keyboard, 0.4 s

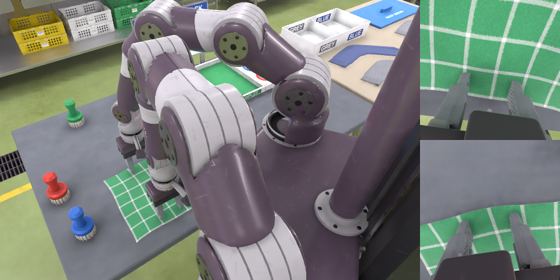R -214 740 646, 1 100 -1, 83 0 56, 50. L -106 738 483, 0 100 0, 83 0 56, 50. Base. Camera 758, 0 70 72, 100 -1 0

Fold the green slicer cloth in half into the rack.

R> a1 f6 s1 L> f6 w1
